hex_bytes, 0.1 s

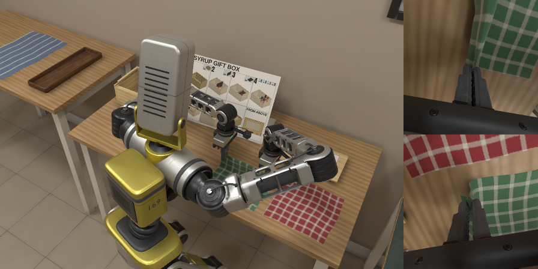R 251 1078 967, 0 100 1, -55 1 -84, 7. L 89 1079 1073, 0 100 0, -54 0 -84, 2. Base. Camera 1150, 0 67 74, 100 0 0

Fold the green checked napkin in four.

7FC869805800800800F057FF870807800800800FFF800800800
